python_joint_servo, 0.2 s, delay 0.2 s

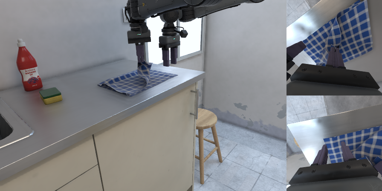R joints 2 0 -41 82 -13 -84 56, 330 20 981, 0 0 -100, 4 100 0, 45. L joints -2 0 -11 92 -24 -90 -7, 400 143 1015, -1 0 -100, 66 75 -1, 2. Torso joints 755. Base. Camera -216 774 1203, 65 -66 -38, -73 -68 -7
right.servo_j([0.033, -0.003, -0.716, 1.438, -0.225, -1.465, 0.975])
right.gripper.move(0.045)
left.servo_j([-0.034, 0.002, -0.187, 1.598, -0.425, -1.569, -0.115])
left.gripper.move(0.002)
torso.move(0.755)
base.move(0.000, 0.000, 0.000)

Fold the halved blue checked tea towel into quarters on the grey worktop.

right.servo_j([0.034, -0.001, -0.717, 1.428, -0.223, -1.453, 0.974])
left.servo_j([-0.034, 0.002, -0.186, 1.597, -0.430, -1.569, -0.120])
left.gripper.move(0.000)
